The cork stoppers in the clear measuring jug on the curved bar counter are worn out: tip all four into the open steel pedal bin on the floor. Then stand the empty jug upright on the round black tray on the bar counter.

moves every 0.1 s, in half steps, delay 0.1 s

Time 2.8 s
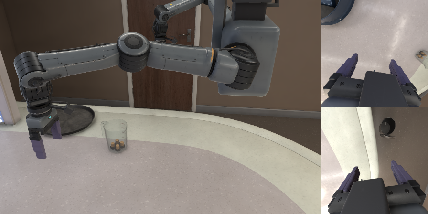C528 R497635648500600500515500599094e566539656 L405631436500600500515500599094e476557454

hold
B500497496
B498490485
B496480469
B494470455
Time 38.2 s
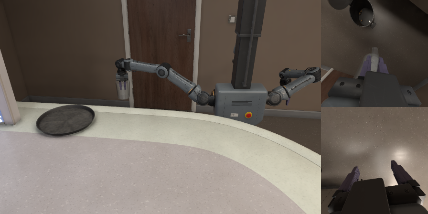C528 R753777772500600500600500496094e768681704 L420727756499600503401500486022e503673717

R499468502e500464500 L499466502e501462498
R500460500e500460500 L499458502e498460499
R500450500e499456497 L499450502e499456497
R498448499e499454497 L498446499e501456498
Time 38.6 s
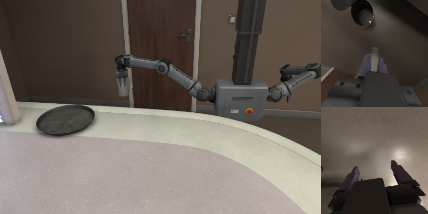C528 R753769772500600500600500496094e768674704 L420718756499600503401500486022e503665717

R499452502e498456499 L498450499e501458498
R500456500e500458500 L500456500e501458498
R500458500e500458500 L500458500e501458498
R500460500e500458500 L500458500e501458498
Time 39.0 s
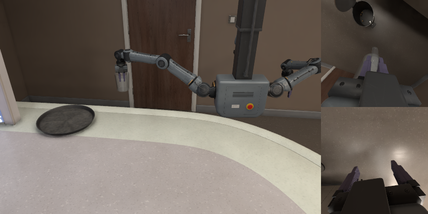C528 R753758772500600500600500496094e768664704 L420708756499600503401500486022e503656717

R500462500e500460500 L499460502e501460498
R497460501e500460500 L499458502e500460500
R497462501e500462500 L500460500e501460498
R500464500e500464500 L500462500e499460497
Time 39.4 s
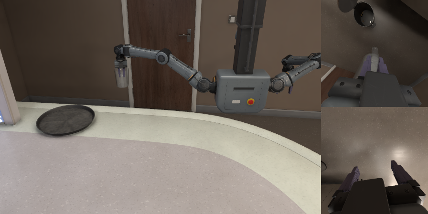C528 R753749772500600500600500496094e768655704 L420699756499600503401500486022e503647717

R500462500e500462500 L500460500e499460497
R500462500e500460500 L499460502e500460500
R500460500e500460500 L499460502e500460500
R500460500e500460500 L500460500e501460498
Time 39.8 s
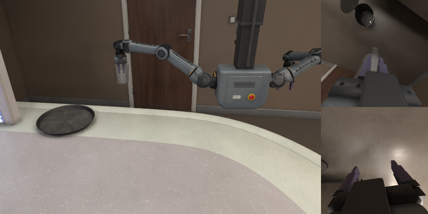C528 R753741772500600500600500496094e768646704 L420690756499600503401500486022e503638717

R500464500e500462500 L500462500e501460498
R500466500e502464501 L500462500e500460500
R499462502e500462500 L499460502e498460499
R499458502e500458500 L499458502e498460499
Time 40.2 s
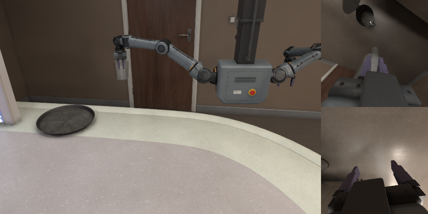C528 R753732772500600500600500496094e768638704 L420682756499600503401500486022e503629717

R500456500e500458500 L498458499e501458498
R500458500e500458500 L498458499e501458498
R500466500e500462500 L500462500e501458498
R500474500e501466503 L500472500e501460498
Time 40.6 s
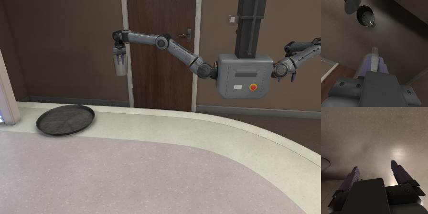C528 R753723772500600500600500496094e768629704 L420673756499600503401500486022e503620717

R498482499e501476503 L499482502e500472500
L499490502
hold
hold
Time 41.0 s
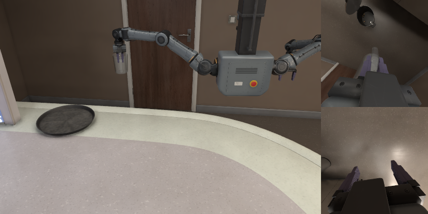C528 R753720772500600500600500496094e768623704 L420670756499600503401500486022e503615717

hold
hold
L500498500 B499501501
B497505507
B491514518
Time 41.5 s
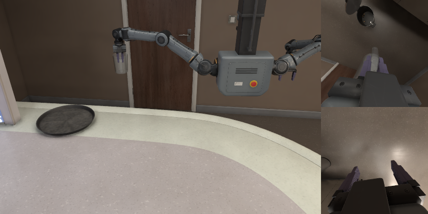C528 R753720772500600500600500496094e768624704 L420670756499600503401500486022e503615717

B484525532
R490504496 L490494496502500501500 B477535545
B472542555
B468547562
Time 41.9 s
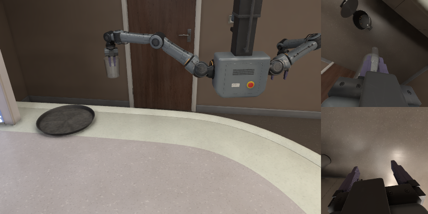C528 R734719777500600500600500505094e755624710 L404670730499600503403500477022e489615698

B465549566
B465550567
B466549565
B469545561
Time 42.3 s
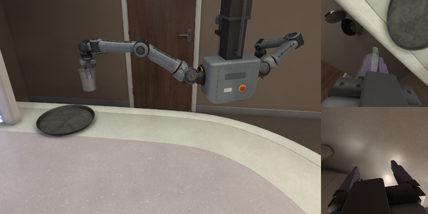C528 R690720780500600500597500525094e724623719 L376669669498600503409500458022e466615655

B473539552
B479531541
B485522529
B492511516
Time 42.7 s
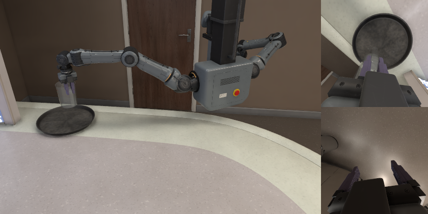C528 R654720775500600500591500540094e698623722 L362669614498600503417500444022e454615616

hold
hold
L502500504
hold
